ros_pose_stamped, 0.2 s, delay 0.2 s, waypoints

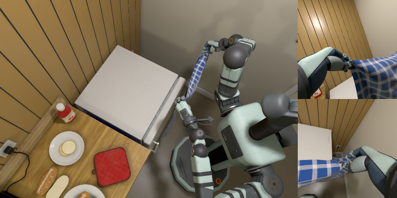R 56 -502 366, 34 17 -93, 11 -98 -14, 0, tips 12 36 103, 18 48 105, 3 48 105, -11 44 103. L 292 -257 424, -25 -75 -61, -46 65 -61, 0, tips 12 -40 104, 21 -44 106, 4 -37 104, -11 -38 102. Camera 609 90 1417, -15 -36 -92, -96 28 5
right_pose: {position: {x: 0.0562, y: -0.5015, z: 0.3656}, orientation: {x: -0.981, y: -0.042, z: -0.175, w: 0.078}}
right_gripper: {position: 0.0000}
right_thumb: {thumb_x: 0.0117, thumb_y: 0.0364, thumb_z: 0.1029}
right_index: {index_x: 0.0177, index_y: 0.0484, index_z: 0.1047}
right_middle: {middle_x: 0.0031, middle_y: 0.0478, middle_z: 0.1049}
right_ring: {ring_x: -0.0110, ring_y: 0.0440, ring_z: 0.1026}
left_pose: {position: {x: 0.2922, y: -0.2571, z: 0.4241}, orientation: {x: 0.165, y: -0.883, z: 0.385, w: 0.214}}
left_gripper: {position: 0.0000}
left_thumb: {thumb_x: 0.0124, thumb_y: -0.0398, thumb_z: 0.1043}
left_index: {index_x: 0.0210, index_y: -0.0437, index_z: 0.1060}
left_middle: {middle_x: 0.0039, middle_y: -0.0367, middle_z: 0.1035}
left_ring: {ring_x: -0.0107, ring_y: -0.0380, ring_z: 0.1025}

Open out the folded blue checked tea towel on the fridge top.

right_pose: {position: {x: 0.0576, y: -0.5004, z: 0.3664}, orientation: {x: -0.981, y: -0.043, z: -0.174, w: 0.077}}
right_thumb: {thumb_x: 0.0147, thumb_y: 0.0501, thumb_z: 0.0970}
right_index: {index_x: 0.0170, index_y: 0.0387, index_z: 0.1009}
right_middle: {middle_x: 0.0035, middle_y: 0.0427, middle_z: 0.1025}
right_ring: {ring_x: -0.0110, ring_y: 0.0441, ring_z: 0.1017}
left_pose: {position: {x: 0.2941, y: -0.2558, z: 0.4242}, orientation: {x: 0.163, y: -0.883, z: 0.385, w: 0.212}}
left_gripper: {position: 0.0005}
left_thumb: {thumb_x: 0.0149, thumb_y: -0.0566, thumb_z: 0.0966}
left_index: {index_x: 0.0157, index_y: -0.0282, index_z: 0.0994}
left_middle: {middle_x: 0.0040, middle_y: -0.0340, middle_z: 0.1020}
left_ring: {ring_x: -0.0107, ring_y: -0.0388, ring_z: 0.1024}
